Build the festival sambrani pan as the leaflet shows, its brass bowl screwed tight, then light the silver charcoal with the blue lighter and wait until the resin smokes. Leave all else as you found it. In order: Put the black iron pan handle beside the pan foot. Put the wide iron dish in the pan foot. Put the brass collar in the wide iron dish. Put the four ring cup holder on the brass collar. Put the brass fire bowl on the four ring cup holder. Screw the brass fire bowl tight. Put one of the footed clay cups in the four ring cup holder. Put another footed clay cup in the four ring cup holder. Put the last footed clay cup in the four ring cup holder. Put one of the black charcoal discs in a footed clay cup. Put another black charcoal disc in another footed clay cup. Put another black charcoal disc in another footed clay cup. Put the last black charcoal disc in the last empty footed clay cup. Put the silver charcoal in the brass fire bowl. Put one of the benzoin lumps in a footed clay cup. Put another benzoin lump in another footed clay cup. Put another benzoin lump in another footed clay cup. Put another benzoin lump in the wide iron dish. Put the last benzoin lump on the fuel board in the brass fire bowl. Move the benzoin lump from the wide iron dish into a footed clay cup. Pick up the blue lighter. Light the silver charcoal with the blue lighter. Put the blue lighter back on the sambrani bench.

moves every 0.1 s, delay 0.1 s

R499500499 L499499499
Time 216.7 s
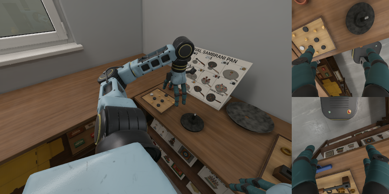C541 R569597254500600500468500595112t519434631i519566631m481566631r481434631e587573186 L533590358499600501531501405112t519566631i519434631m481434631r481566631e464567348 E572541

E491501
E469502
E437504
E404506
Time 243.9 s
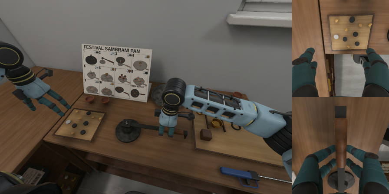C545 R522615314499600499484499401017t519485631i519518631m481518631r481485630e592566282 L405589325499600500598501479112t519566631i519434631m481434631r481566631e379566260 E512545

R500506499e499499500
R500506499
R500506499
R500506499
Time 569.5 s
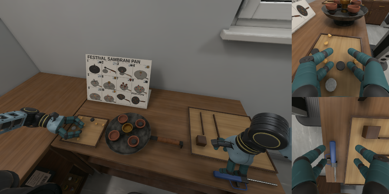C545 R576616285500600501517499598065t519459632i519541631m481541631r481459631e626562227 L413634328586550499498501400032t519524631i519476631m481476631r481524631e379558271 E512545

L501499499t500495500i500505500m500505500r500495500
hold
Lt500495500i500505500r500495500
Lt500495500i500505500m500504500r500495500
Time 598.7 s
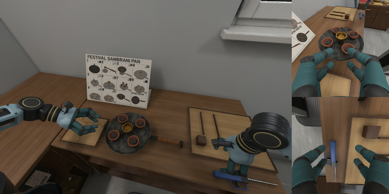C545 R576616285500600501517499598065t519459632i519541631m481541631r481459631e626562227 L442606321584553507508501400031t519524631i519476631m481477631r481524631e375547250 E512545

L449508514
L449512514501498499500
L449515514501498499500
L450516514500497499500
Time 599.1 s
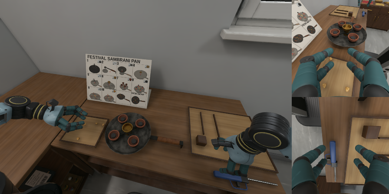C545 R576616286500600501517499598065t519459632i519541631m481541631r481459631e626562227 L425609326585552509510501401031t519524631i519476631m481477631r481524631e375548252 E512545

L451517513500497499500
L458519511
L468523508
L478526506500499500500
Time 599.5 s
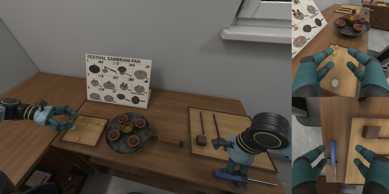C545 R576616285500600501517499598065t519459632i519541631m481541631r481459631e626562227 L410615331586550511513500401031t519524631i519476631m481477631r481524631e375550258 E512545

L486525504
L491521502
L494514501
L497508500
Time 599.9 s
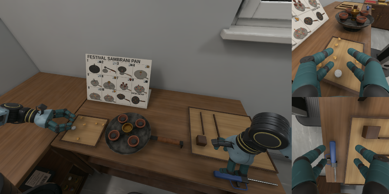C545 R576616285500600501517499598065t519459632i519541631m481541631r481459631e626562227 L405623332586550512514500401031t519524631i519476631m481477631r481524631e377554264 E512545

hold
hold
hold
hold
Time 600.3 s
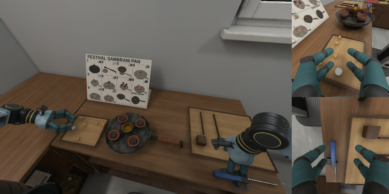C545 R576616285500600501517499598065t519459632i519541631m481541631r481459631e626562227 L404624332586550512514500401031t519524631i519476631m481477631r481524631e377555265 E512545

hold
hold
L500500499500500501500
L500502500500501502500
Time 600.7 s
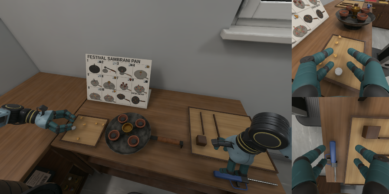C545 R576616285500600501517499598065t519459632i519541631m481541631r481459631e626562227 L404624332585551512514500401031t519524631i519476631m481477631r481524631e377555265 E512545

L499505500500501503500
L499508500500502504500
L499510501500502505500
L499510501500502506500
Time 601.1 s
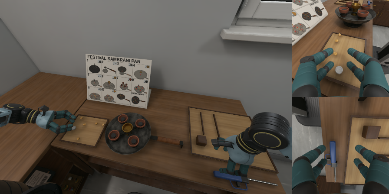C545 R576616285500600501517499598065t519459632i519541631m481541631r481459631e626562227 L404626333584553511512501401031t519524631i519476631m481477631r481524631e377555266 E512545

L499509501500501505500
L499507500500501504500
L500505500500501503500
L500503500
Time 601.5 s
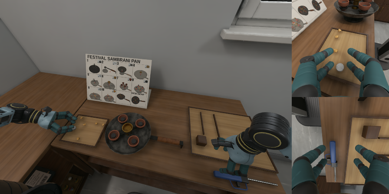C545 R576616285500600501517499598065t519459632i519541631m481541631r481459631e626562227 L403629333581558509511501401031t519524631i519476631m481477631r481524631e378555268 E512545

hold
L500500499500500501500
hold
hold
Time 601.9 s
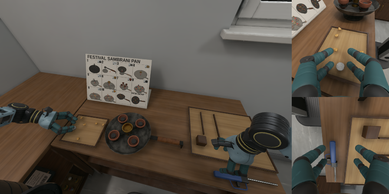C545 R576616285500600501517499598065t519459632i519541631m481541631r481459631e626562227 L403630333580559509510501401031t519524631i519476631m481477631r481524631e378555268 E512545

hold
L501501500
L501503500
L501504499
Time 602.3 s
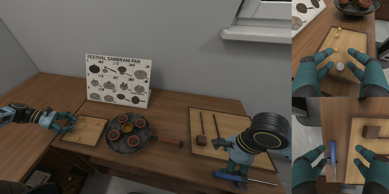C545 R576616285500600501517499598065t519459632i519541631m481541631r481459631e626562227 L403630333580559509510501401031t519524631i519476631m481477631r481524631e378555268 E512545

L501505499
L500504499
L500503499
hold
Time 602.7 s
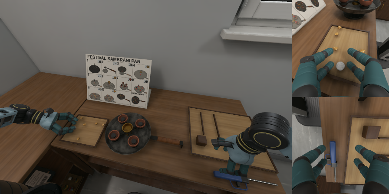C545 R576616285500600501517499598065t519459632i519541631m481541631r481459631e626562227 L403632333580559509510501401031t519524631i519476631m481477631r481524631e379555270 E512545

hold
hold
hold
L501500499
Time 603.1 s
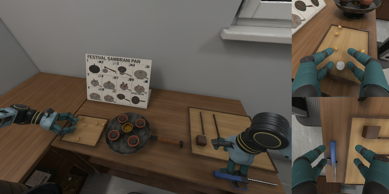C545 R576616285500600501517499598065t519459632i519541631m481541631r481459631e626562227 L403632333580559509510501401031t519524631i519476631m481477631r481524631e379555270 E512545

L501501499
L500502499
L500502499
L500503499
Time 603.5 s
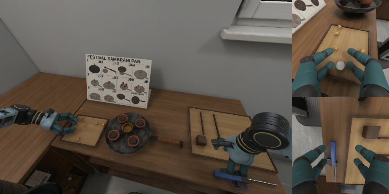C545 R576616285500600501517499598065t519459632i519541631m481541631r481459631e626562227 L403633333580559509510501401031t519524631i519476631m481477631r481524631e379555270 E512545

L501503499
L500499499
L501499499
hold
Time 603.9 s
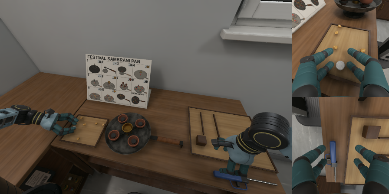C545 R576616286500600501517499598065t519459632i519541631m481541631r481459631e626562227 L403633334580559509510501401031t519524631i519476631m481476631r481523631e379556271 E512545

hold
hold
Lr500501501
Lt500499500i500502500r500500501
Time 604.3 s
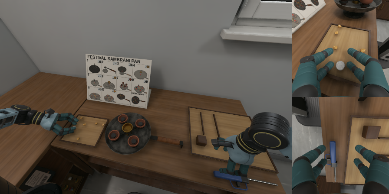C545 R576616285500600501517499598065t519459632i519541631m481541631r481459631e626562227 L403633333580559509510501401031t519524631i519476631m481476631r481523631e379556270 E512545

L500499499t500495500i500506500m500504500r500496500
Lr500495500
Lt500495500i500506500m500504500r500494500
Lt500495500i500506500m500504500r500495500
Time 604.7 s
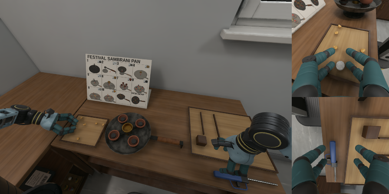C545 R576616285500600501517499598065t519459632i519541631m481541631r481459631e626562227 L403633333580559509510501401021t519519631i519482631m481480631r481520631e379556270 E512545

Lt500495500i500506500m500504500r500495500
Lt500495500i500506500m500504500r500494500
Lt500495500i500506500m500499500r500499500
Lt500495500i500506500m500499500
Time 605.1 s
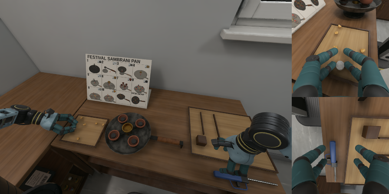C545 R576616285500600501517499598065t519459632i519541631m481541631r481459631e626562227 L403633333580559509510501401009t519513631i519488631m481482631r481517632e379556270 E512545

Lt500495500i500506500
Lt500495500i500506500
Lt500495500
Lt500498499i500504498m500504499r500494498
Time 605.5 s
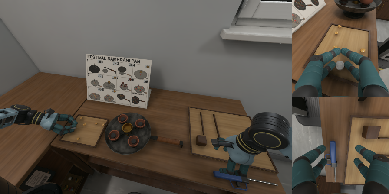C545 R576616285500600501517499598065t519459632i519541631m481541631r481459631e626562227 L403633333580559509510501401000t519508631i519494632m481481631r481517632e379556270 E512545

Lt500498498i500505497m500506498r500493498
Lt500496498i500507497m500508498r500491498
hold
Lt500496499r500493498
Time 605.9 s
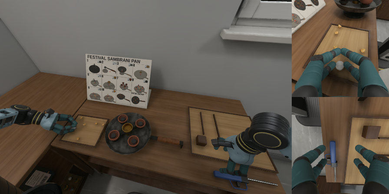C545 R576616285500600501517499598065t519459632i519541631m481541631r481459631e626562227 L403633333580559509510501401000t519507631i519495631m481482631r481515631e379556270 E512545

hold
L501500499
hold
hold
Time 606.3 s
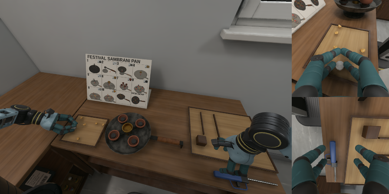C545 R576616285500600501517499598065t519459632i519541631m481541631r481459631e626562227 L403633333580559509510501401000t519507631i519495631m481482631r481515631e379556270 E512545

hold
hold
hold
hold
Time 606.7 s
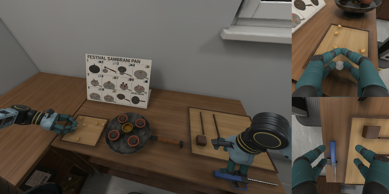C545 R576616285500600501517499598065t519459632i519541631m481541631r481459631e626562227 L403633333580559509510501401000t519507631i519495631m481482631r481515631e379556270 E512545

hold
L501498499
L501497499
L501494499
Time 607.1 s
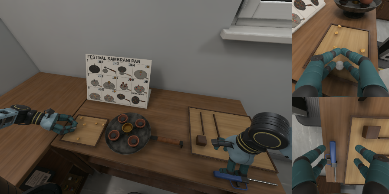C545 R576616285500600501517499598065t519459632i519541631m481541631r481459631e626562227 L403633333580559509510501401000t519507631i519495631m481482631r481515631e379556270 E512545

L501492499
L501492499
L500493499
hold
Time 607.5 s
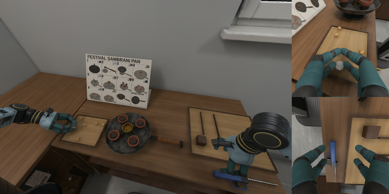C545 R576616285500600501517499598065t519459632i519541631m481541631r481459631e626562227 L404631333580559509510501401000t519507631i519495631m481482631r481515631e378555268 E512545

hold
hold
hold
L503495498
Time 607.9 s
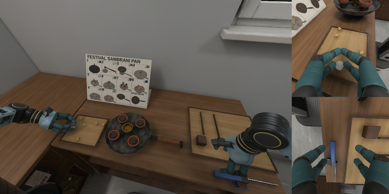C545 R576616285500600501517499598065t519459632i519541631m481541631r481459631e626562227 L403630333580559509510501401000t519507631i519495631m481482631r481515631e378555268 E512545

L505490498
L508483498
L511477498500501500500
L515469496
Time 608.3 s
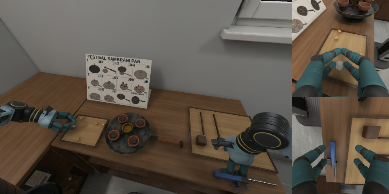C545 R576616285500600501517499598065t519459632i519541631m481541631r481459631e626562227 L405627333580559509510501401000t519507631i519495631m481482631r481515631e378554266 E512545

L520463496500502500500
L527461495
L534463494500502499500
L541470493500503499500
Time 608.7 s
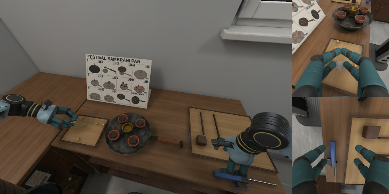C545 R576616285500600501517499598065t519459632i519541631m481541631r481459631e626562227 L412616332580560508509501400000t519507631i519495631m481482631r481515631e376553259 E512545

L545477493500504499500
L548483492
L549486492500503499500
L550488492500503499500
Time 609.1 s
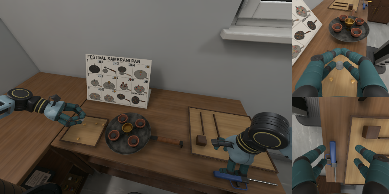C545 R576616285500600501517499598065t519459632i519541631m481541631r481459631e626562227 L426608330580559505505501400000t519507631i519495631m481482631r481515631e375552255 E512545

L551489492500503499500
L552492492500503500500
L552495491500503500500m500503499
L552498491500503499500m500501500
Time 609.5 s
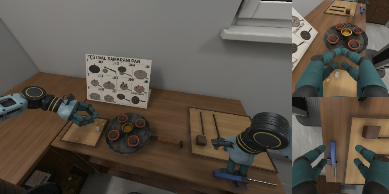C545 R576616285500600501517499598065t519459632i519541631m481541631r481459631e626562227 L443605327580560502502501400000t519507631i519495631m481488629r481510630e375551256 E512545

L552500491t500497500i500501500m500501502r500499502
L552500492501502499500
L552501492501502500500m500502501r500498501
L550501492500502500500m500504500r500496500
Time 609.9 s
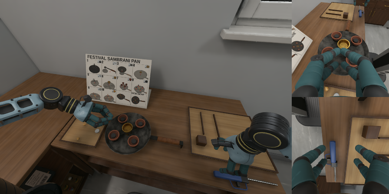C545 R576616285500600501517499598065t519459632i519541631m481541631r481459631e626562227 L462605324580559500499501400000t519506632i519493632m481489631r481508631e377552264 E512545

L548502492500502499500m500505500r500496500
L543503492500502499500m500505500
L536505493m500505500
L525509495t500495498i500508497m500504498r500495498
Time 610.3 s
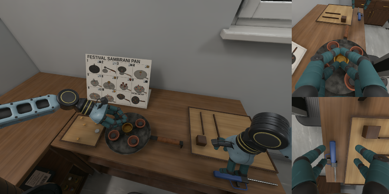C545 R576616285500600501517499598065t519459632i519541631m481541631r481459631e626562227 L475606322581559498497501400000t519506632i519493632m481492631r481506632e379553270 E512545

L514513497i500507497
L506513498r500495498
L502511499
Li500507497m500504498
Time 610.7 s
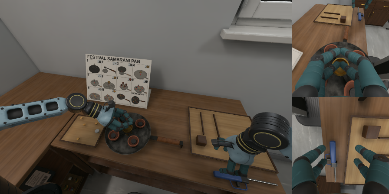C545 R576616285500600501517499598065t519459632i519541631m481541631r481459631e626562227 L480610321581559498496501400000t519506632i519494632m481492631r481505631e381555275 E512545

hold
L500501499
Lr500495498
Lt500495498
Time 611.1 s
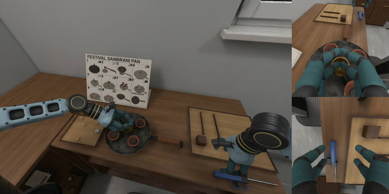C545 R576616285500600501517499598065t519459632i519541631m481541631r481459631e626562227 L480611321581559498496501400000t519506632i519494632m481492631r481505631e381555275 E512545

hold
hold
Lr500496498
hold
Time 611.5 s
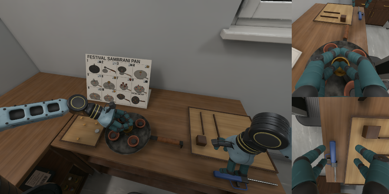C545 R576616285500600501517499598065t519459632i519541631m481541631r481459631e626562227 L480611321581559498496501400000t519506632i519494632m481492631r481505631e381555275 E512545

hold
hold
hold
hold
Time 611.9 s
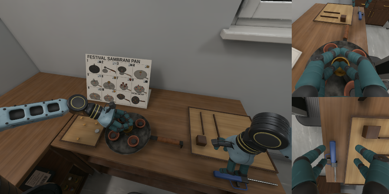C545 R576616285500600501517499598065t519459632i519541631m481541631r481459631e626562227 L480611321581559498496501400000t519506632i519494632m481492631r481505631e381555275 E512545

hold
hold
hold
hold
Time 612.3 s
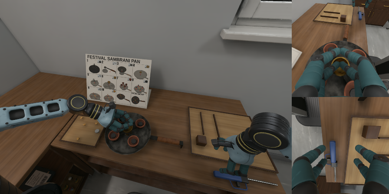C545 R576616285500600501517499598065t519459632i519541631m481541631r481459631e626562227 L480611321581559498496501400000t519506632i519494632m481492631r481505631e381555275 E512545

hold
hold
hold
hold
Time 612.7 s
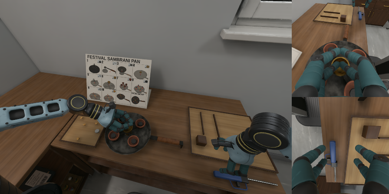C545 R576616285500600501517499598065t519459632i519541631m481541631r481459631e626562227 L480611321581559498496501400000t519506632i519494632m481492631r481505631e381555275 E512545

hold
hold
hold
hold
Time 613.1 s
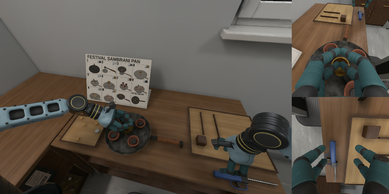C545 R576616285500600501517499598065t519459632i519541631m481541631r481459631e626562227 L480611321581559498496501400000t519506632i519494632m481492631r481505631e381555275 E512545

hold
hold
hold
hold
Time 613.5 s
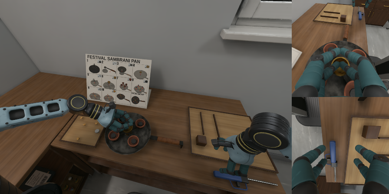C545 R576616285500600501517499598065t519459632i519541631m481541631r481459631e626562227 L480611321581559498496501400000t519506632i519494632m481492631r481505631e381555275 E512545

hold
hold
hold
hold
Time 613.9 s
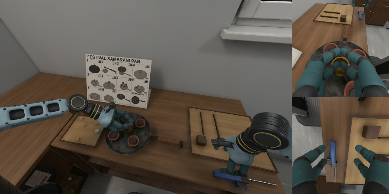C545 R576616285500600501517499598065t519459632i519541631m481541631r481459631e626562227 L480611321581559498496501400000t519506632i519494632m481492631r481505631e381555275 E512545

hold
hold
hold
hold
